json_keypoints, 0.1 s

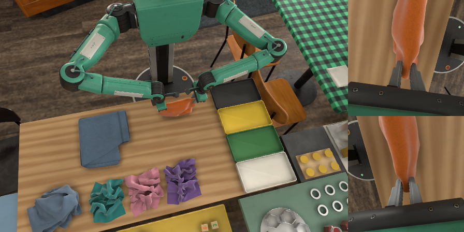R 457 -118 104, -6 14 -99, 100 0 -6, 13. L 454 65 103, -5 -21 -98, -100 0 5, 16. Base. Camera 1034 -239 1293, -39 13 -91, 25 97 3
{"right": {"points": [463.7, -135.1, 222.5, 440.5, -118.1, 104.8, 473.6, -118.2, 102.9]}, "left": {"points": [460.7, 90.1, 219.9, 436.3, 65.4, 103.6, 472.3, 65.4, 101.6]}, "base": [0.0, 0.0, 0.000]}

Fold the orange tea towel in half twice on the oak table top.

{"right": {"points": [444.0, -138.2, 235.2, 416.4, -121.3, 118.7, 445.6, -121.4, 115.5]}, "left": {"points": [441.0, 87.1, 231.5, 413.0, 62.2, 116.4, 443.5, 62.2, 113.1]}}
